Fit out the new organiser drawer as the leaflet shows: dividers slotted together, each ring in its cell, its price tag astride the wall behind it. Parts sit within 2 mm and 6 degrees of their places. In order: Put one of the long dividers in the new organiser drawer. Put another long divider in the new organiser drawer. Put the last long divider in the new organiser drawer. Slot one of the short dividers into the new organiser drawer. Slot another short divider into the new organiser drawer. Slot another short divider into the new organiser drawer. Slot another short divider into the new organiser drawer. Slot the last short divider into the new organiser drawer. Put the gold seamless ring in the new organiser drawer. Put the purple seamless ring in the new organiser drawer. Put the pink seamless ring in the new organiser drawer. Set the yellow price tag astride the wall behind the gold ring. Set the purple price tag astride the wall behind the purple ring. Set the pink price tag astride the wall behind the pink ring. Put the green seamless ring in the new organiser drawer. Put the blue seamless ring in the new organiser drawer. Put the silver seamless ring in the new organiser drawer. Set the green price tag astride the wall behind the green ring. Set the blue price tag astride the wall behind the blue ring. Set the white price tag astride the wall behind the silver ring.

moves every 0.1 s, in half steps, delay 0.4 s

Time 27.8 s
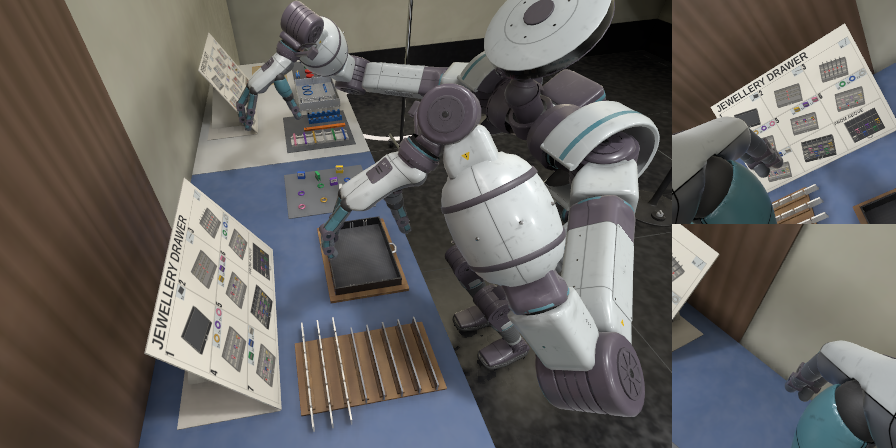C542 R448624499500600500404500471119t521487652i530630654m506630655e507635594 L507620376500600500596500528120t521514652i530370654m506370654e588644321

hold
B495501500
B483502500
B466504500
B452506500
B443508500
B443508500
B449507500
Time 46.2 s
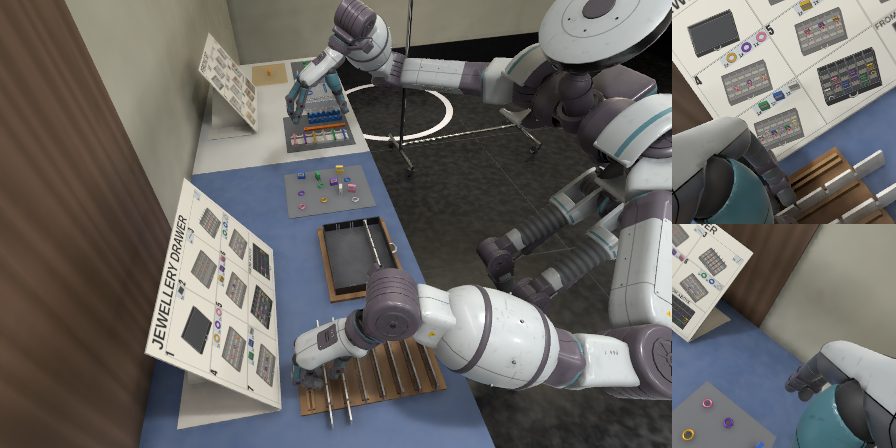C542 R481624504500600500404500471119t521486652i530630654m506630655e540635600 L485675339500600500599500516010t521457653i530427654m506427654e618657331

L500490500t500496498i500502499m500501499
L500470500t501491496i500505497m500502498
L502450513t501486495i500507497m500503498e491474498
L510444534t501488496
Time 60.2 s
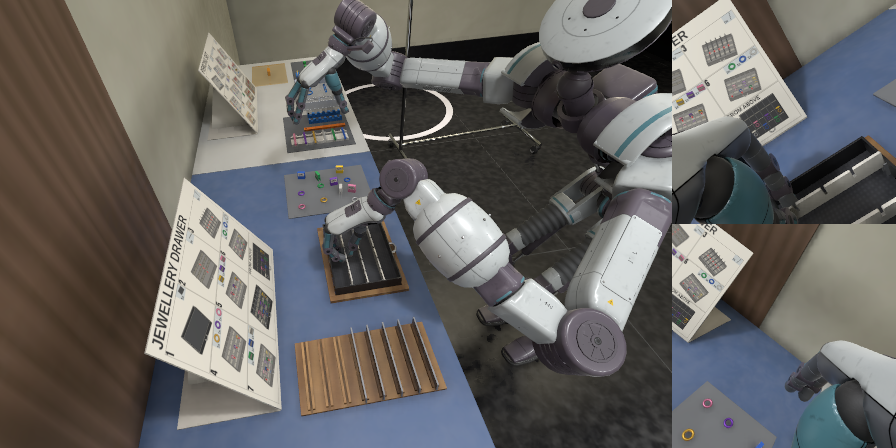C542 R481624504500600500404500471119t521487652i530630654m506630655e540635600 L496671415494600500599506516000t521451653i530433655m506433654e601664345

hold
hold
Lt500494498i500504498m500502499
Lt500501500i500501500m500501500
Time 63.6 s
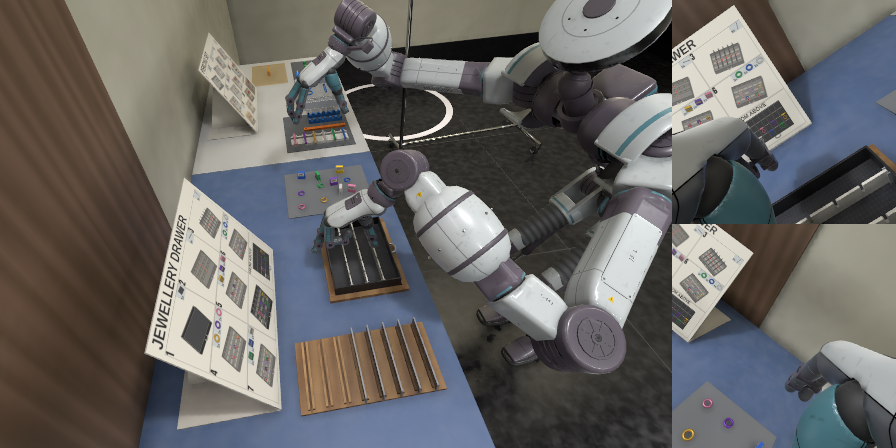C542 R481624504500600500404500471119t521487652i530630654m506630655e540635600 L496665414494600500599506516085t522513652i522370653m509446593e600661345

L505502399501492499500t499490500i499510501e551490460
L505504391500490497500t500489500i500510500e552486458
L505502391499490499500t500489500i500510500e552486461
L505502391499490499500t500489500i500511500e551490465
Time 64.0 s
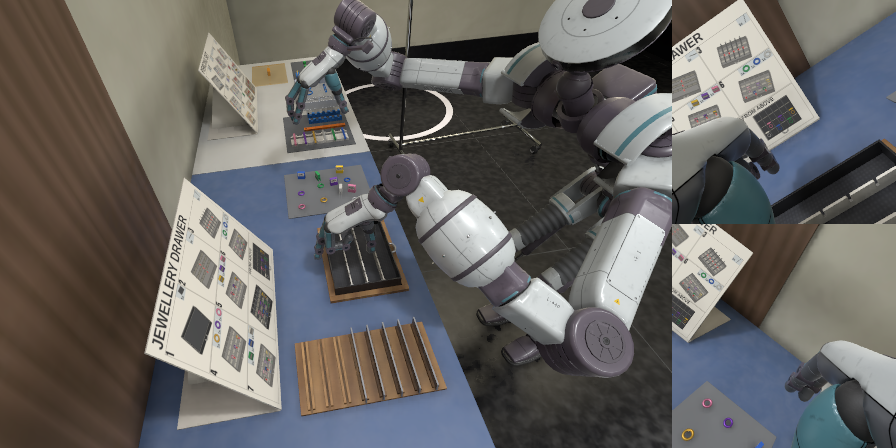C542 R481624504500600500404500471119t521486652i530630654m506630655e540635600 L496666408495600500598505517071t522502653i522377654m509446593e602661343

L506500389500490497500t500489500i500511500e551490468
L506502389500490497500t500490500i500510500e548488471
L506502389500492497500t500491500i500510500e546488474
L508506391500492497500t500492500i501510500e541488476
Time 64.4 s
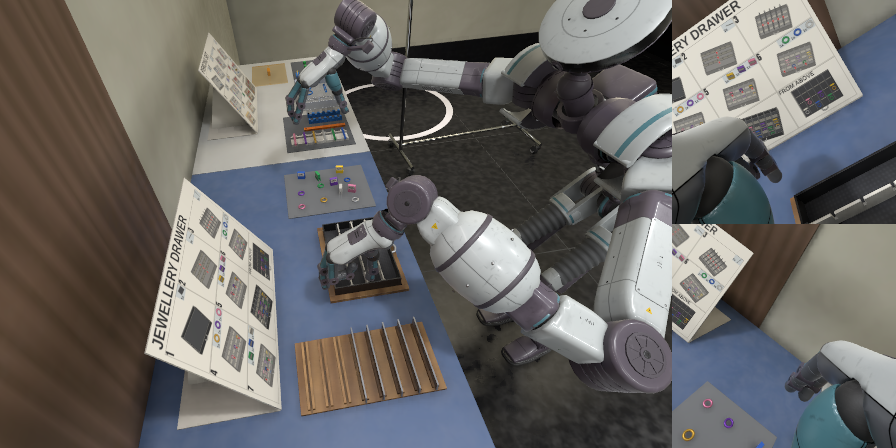C542 R481624504500600500404500471119t521486652i530630654m506630655e540635600 L498666386496600500597503523051t521489653i521391655m509446593e612659335

L507506392499490499500t500491500i501511500e539488478
L505502399499490499500t500491500i501511500e533488482
L505500412500492500500t500491500i501511500e526488486
L504500433500494500500t500490500i501511500
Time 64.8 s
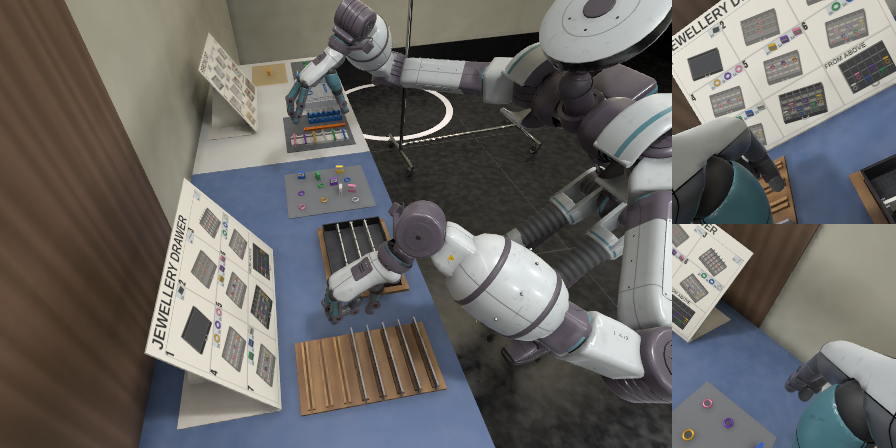C542 R481624504500600500404500471119t521486652i530630654m506630655e540635600 L499666364499600500596501529032t521477653i521404655m509446593e622656329

L504502455499496499500t500496500i500502500
L502500477t501497499i501505499m500500499
Lt500499500i500502500m500499500
Lt500496500i501504500
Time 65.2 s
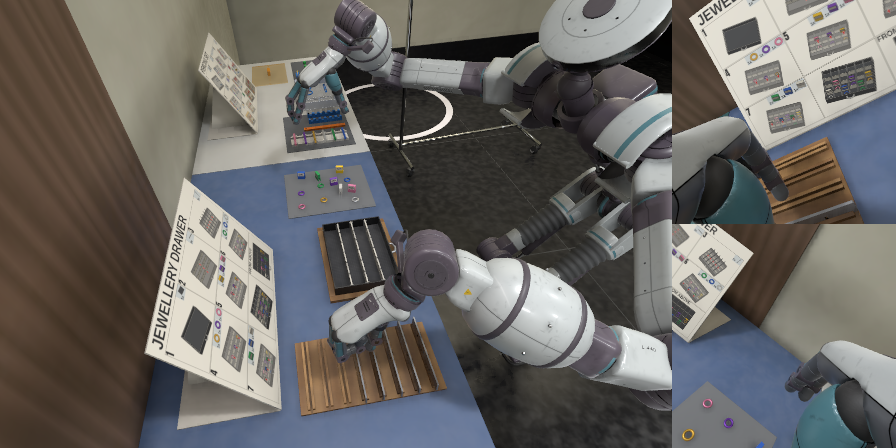C542 R481624504500600500404500471119t521486652i530630654m506630655e540635600 L501667345500600501594500535014t521466653i523418655m509446593e629654326

Li500503500m500500501
Lt500498499
L500508500t500499500i500501500
L501518499t500498500i500502500m500500499
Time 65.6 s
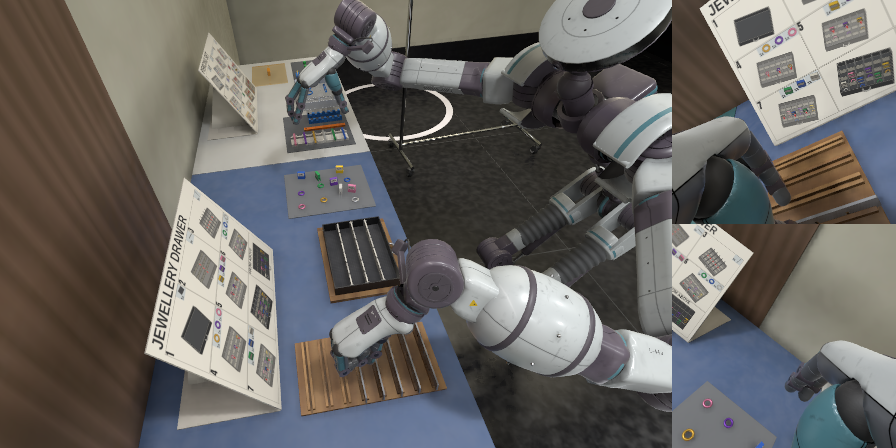C542 R481624504500600500404500471119t521486652i530630654m506630655e540635600 L501667340500600500593500536008t522462653i524423655m509445592e630653325

L501528499t500493498i501506498m500500497
L501532499t499500500i500500501m499500500
L500530500t500502501i500498501m500500501
L500524500t500503501
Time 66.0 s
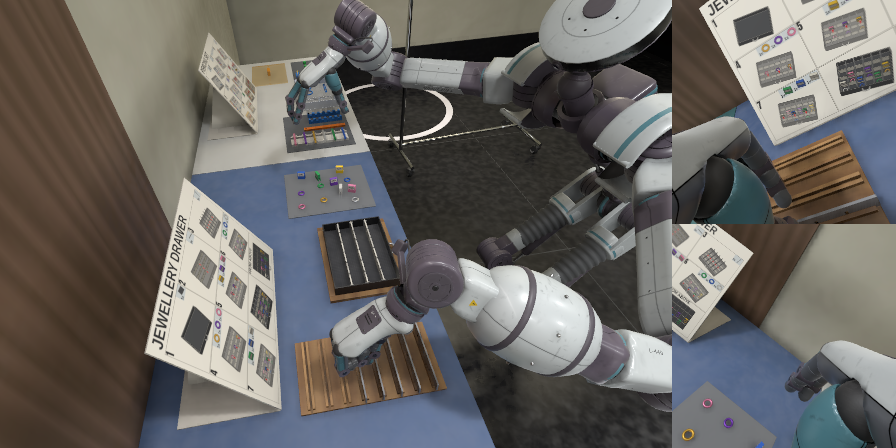C542 R481624504500600500404500471119t521486652i530630654m506630655e540635600 L501668340500600500593500536003t522459653i524426655m509446593e631653325

L500514500
L500506500
hold
hold
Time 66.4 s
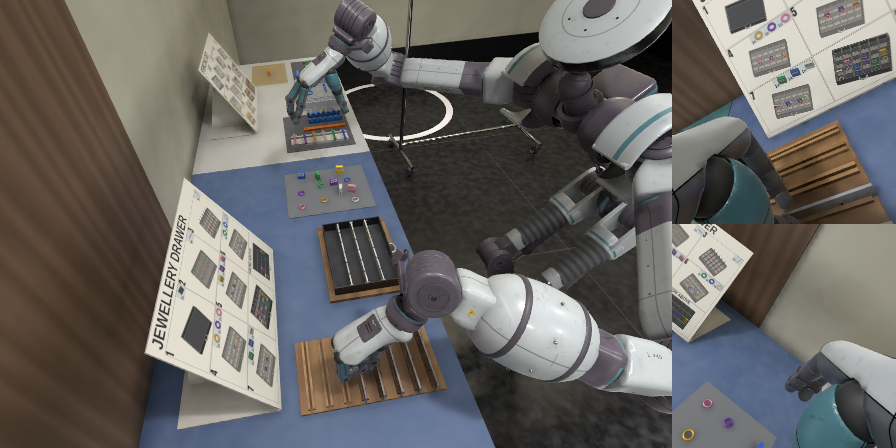C542 R481624504500600500404500471119t521487652i530630654m506630655e540635600 L501674340500600500593500536002t521458653i524427655m508446593e632656325

Lt500497500i500504500
Lt500496500i500506500
Lt500496500i501506500
Lt500496500i501506499
Lt500496500
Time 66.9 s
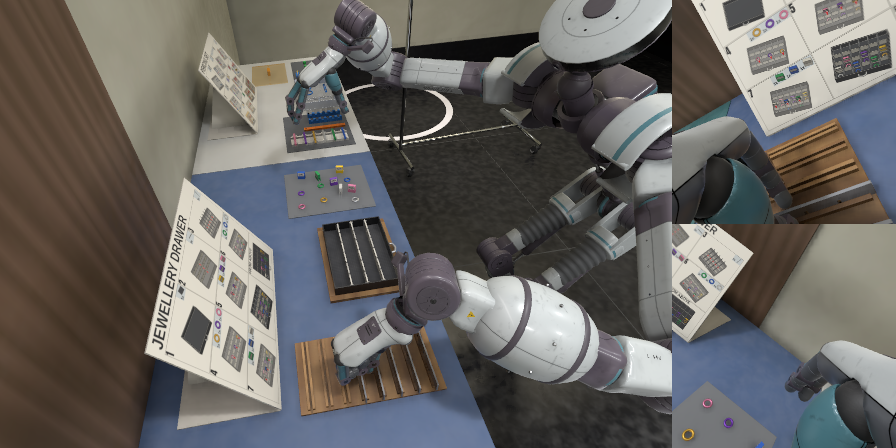C542 R481624504500600500404500471119t521486652i530630654m506630655e540635600 L501675340500600500593500536002t521457653i524426655m509445593e633656325

Lt500499499
Lt500495498i501507498m500500498
Lt501491497i502511496m500501496
L500488500t501489497i502512496
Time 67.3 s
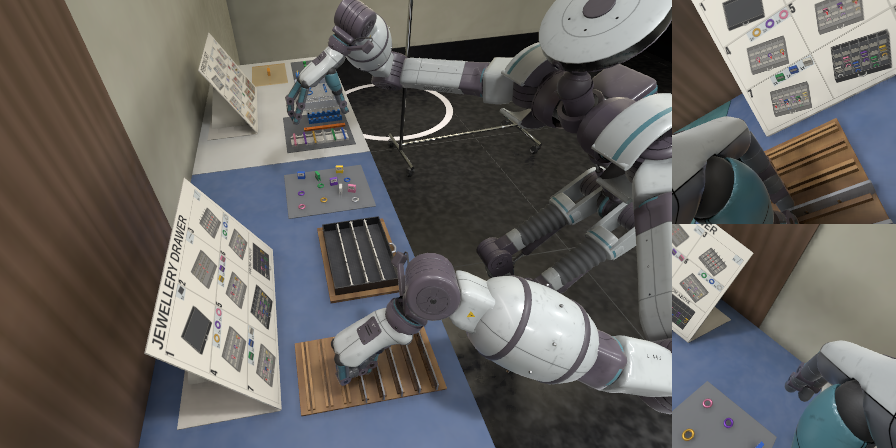C542 R481624504500600500404500471119t521486652i530630654m506630655e540635600 L501675340500600500593500536000t522453653i525433655m509445593e633656325

L500468500m500500496
L502448507501504501500m500500496
L502444521501514501500m500500496
L501454534499526501500m500500496
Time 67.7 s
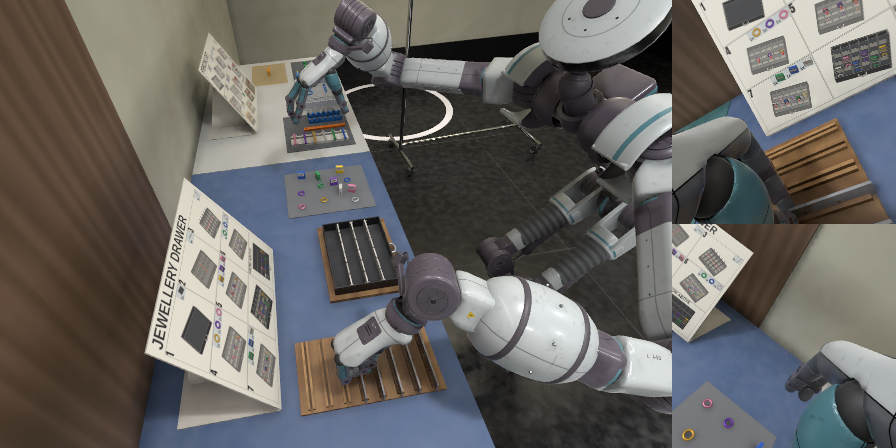C542 R481624504500600500404500471119t521486652i530630654m506630655e540635600 L501675340500600500593500536000t522453653i525434655m509446590e633656325

L502472545499536501500e497488497
L501486552500540503500m500500496
L502494554501540501500
L501498555501540501500m500499497
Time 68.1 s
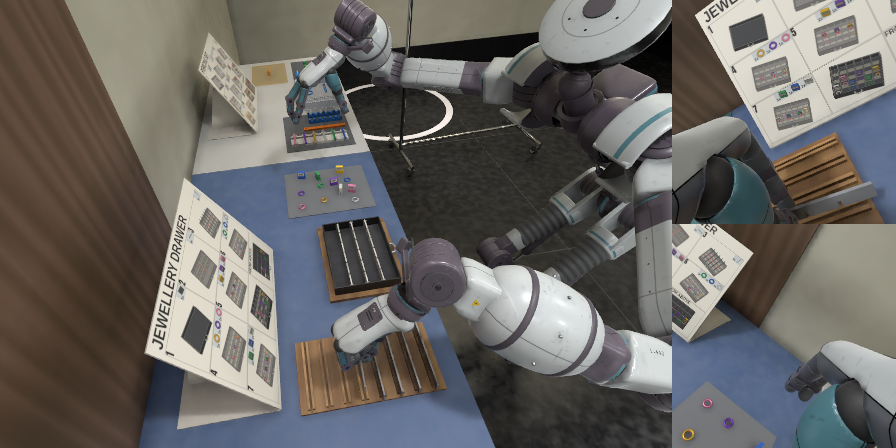C542 R481624504500600500404500471119t521486652i530630654m506630655e540635600 L502666343499600500595500530000t522452653i525434655m509446585e631654325

L500500554501540501500
L500502554500542503500
L502502554500542503500
L502500554501540501500
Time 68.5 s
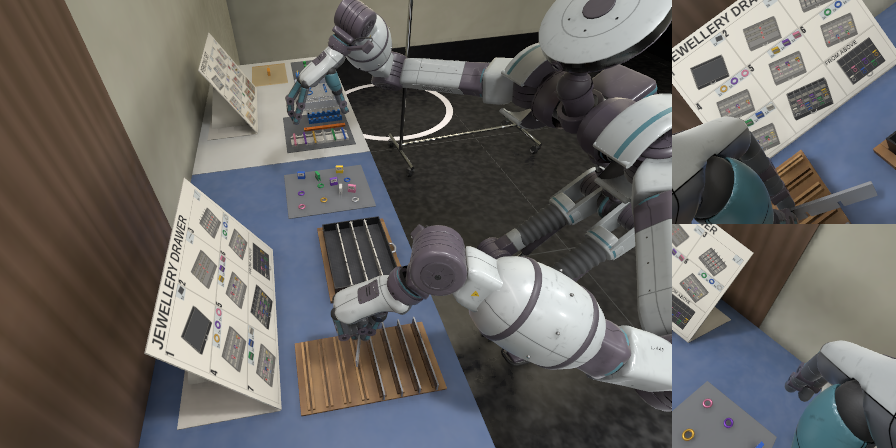C542 R481624504500600500404500471119t521486652i530630654m506630655e540635600 L502663353498600500600502504000t521452653i525434655m509446581e630653325

L502498554501540501500
L502498554501540501500
L501500552501540501500
L500500554501540501500e474504514
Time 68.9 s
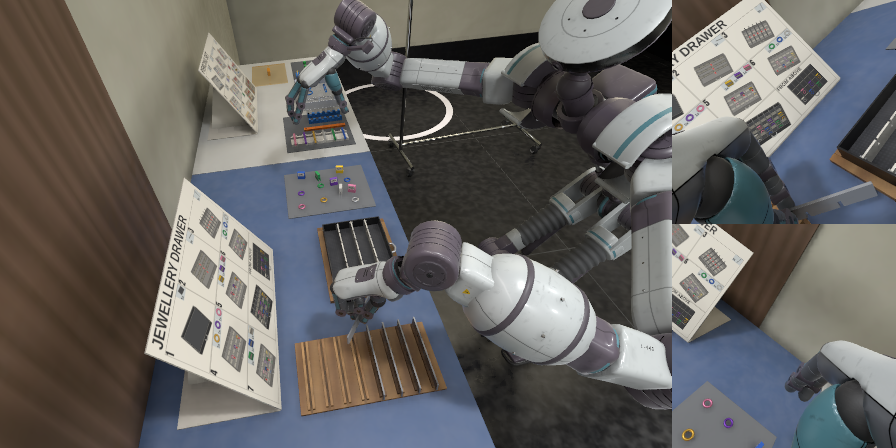C542 R481624504500600500404500471119t521487652i530630654m506630655e540635600 L502663364496600500597504475000t521452653i525434655m509445580e628655326

L500500554501540501500
L501500555501540501500
L501502555501542501500
L502502554500542503500
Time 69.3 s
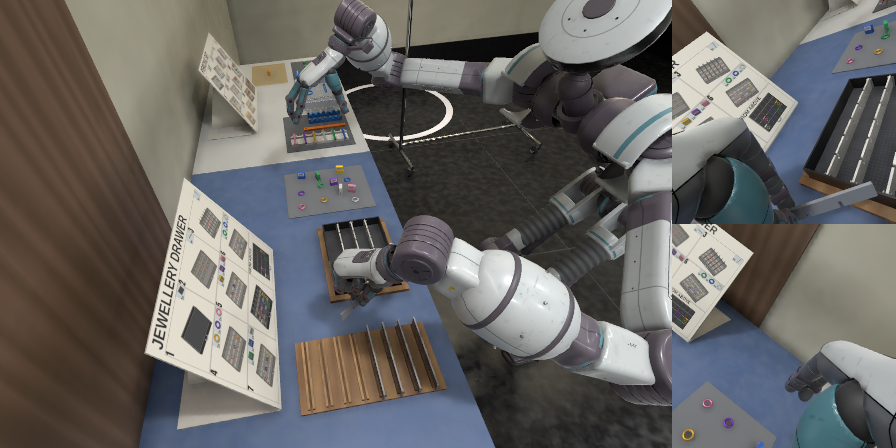C542 R481624504500600500404500471119t521486652i530630654m506630655e540635600 L502663375495600501586505449000t521452653i525434655m509445580e624657328

L501500555500540503500
L501502555500540500500
L501502555500540500500
L501508547500536500500
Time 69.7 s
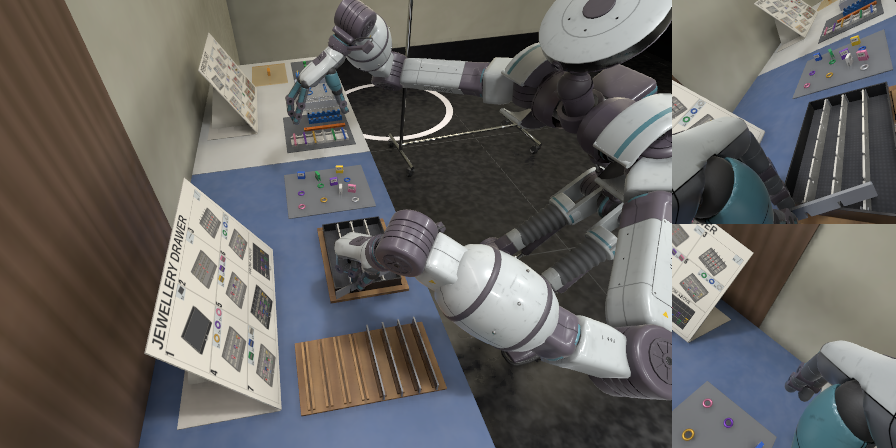C542 R481624504500600500404500471119t521486652i530630654m506630655e540635600 L502663386494600503568506427000t521452653i525434655m509445580e617658332

L500516533500526500500
L499518518500514500500t502489496m500499499
hold
hold
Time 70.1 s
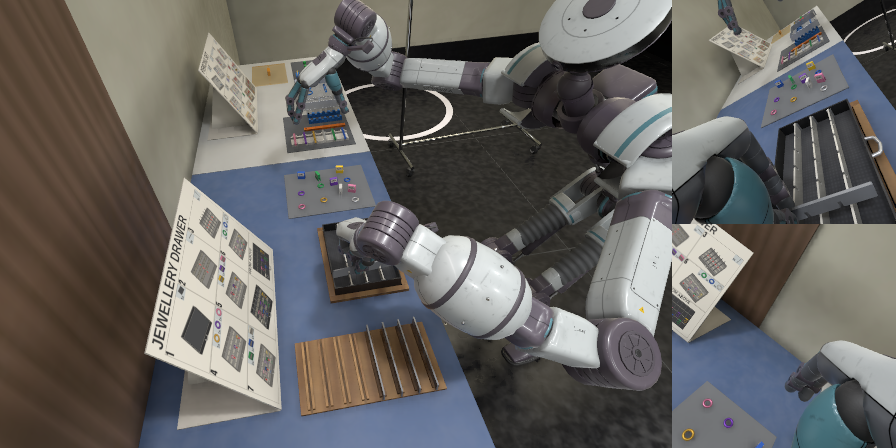C542 R481624504500600500404500471119t521487652i530630654m506630655e540635600 L502663397493600504545507411000t521452653i525434655m509445580e609659337

hold
hold
L499502501506500497500
L497506500508500497500
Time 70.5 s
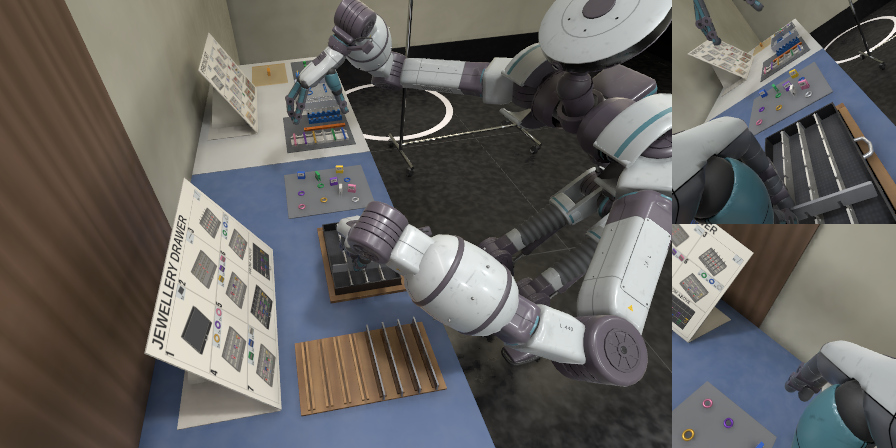C542 R481624504500600500404500471119t521487652i530630654m506630655e540635600 L502666401493600505536507407000t522452653i525434655m509444579e606661340

L497510500507500498500
L499512499
L503508500
L506506500e505496494
L504506501500500497500
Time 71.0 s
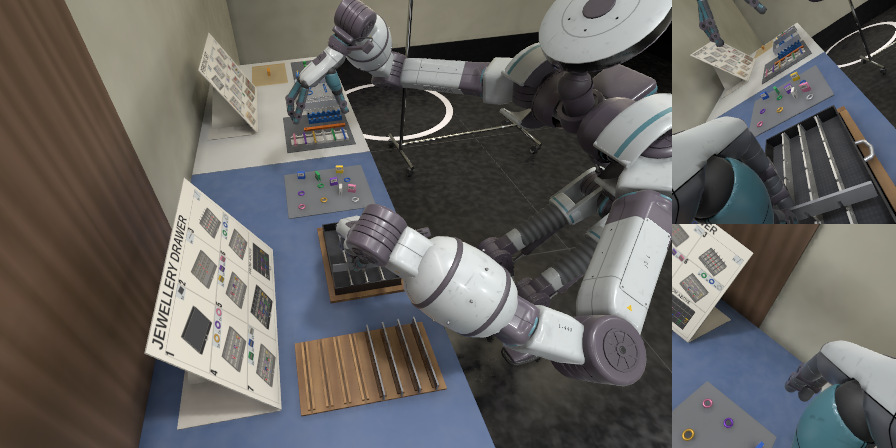C542 R481624504500600500404500471119t521486652i530630654m506630655e540635600 L502666401495600508536509407000t522452653i525434655m509444579e606662340

L501510501501500493500
L497516500501500493500
L496518499501500496500
L499514499500500497500
